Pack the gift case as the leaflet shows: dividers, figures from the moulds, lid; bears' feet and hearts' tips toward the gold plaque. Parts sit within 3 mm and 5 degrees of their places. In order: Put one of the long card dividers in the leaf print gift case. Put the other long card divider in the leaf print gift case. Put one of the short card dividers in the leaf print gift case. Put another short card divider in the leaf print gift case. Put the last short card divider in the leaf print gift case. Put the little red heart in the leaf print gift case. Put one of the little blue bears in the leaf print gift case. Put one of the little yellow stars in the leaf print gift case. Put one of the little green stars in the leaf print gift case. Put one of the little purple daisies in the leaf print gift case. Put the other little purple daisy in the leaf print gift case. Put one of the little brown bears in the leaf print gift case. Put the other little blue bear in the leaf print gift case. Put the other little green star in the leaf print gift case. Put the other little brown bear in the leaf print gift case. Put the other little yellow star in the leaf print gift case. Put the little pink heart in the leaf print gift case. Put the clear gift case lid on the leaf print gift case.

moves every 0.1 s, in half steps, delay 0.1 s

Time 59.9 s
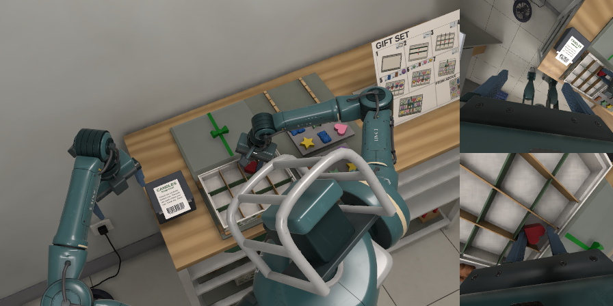C555 R493814458479598507407478530041e578747456 L418744391500600500572500569110e410713320

R496496502499500498500
R500490500498500492500
R502482499496500484500
R502470499493500479500
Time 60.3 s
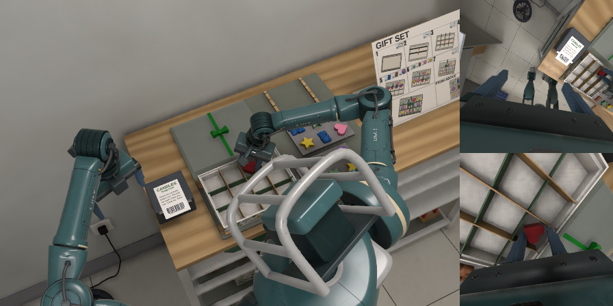C555 R492813458481598506407480530041e577747457 L417744391500600500572500569110e410713320

R503462501492502477500
R514462509494508485500
R528472523496516493500
R553488544498532496500
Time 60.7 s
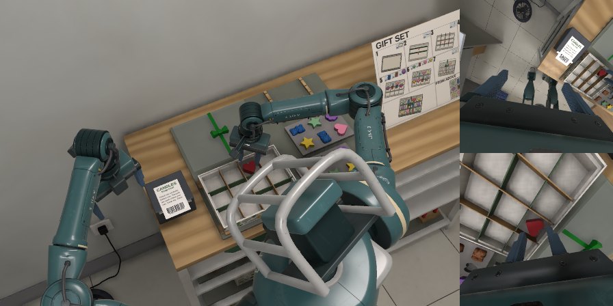C555 R493806459495600501406495533041e571744458 L417744391500600500572500569110e410713320

R574500562498544496505
R586510572497552499500
R587514578497556499497
R588512580498556496500
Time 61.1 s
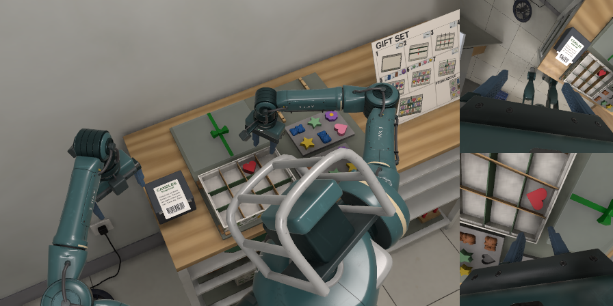C555 R507805470497600501419497559046e582744455 L417744391500600500572500569110e410713320

R586510576498554496500
R588510575498552496500
R584512571501544497500
R562512553501526497500
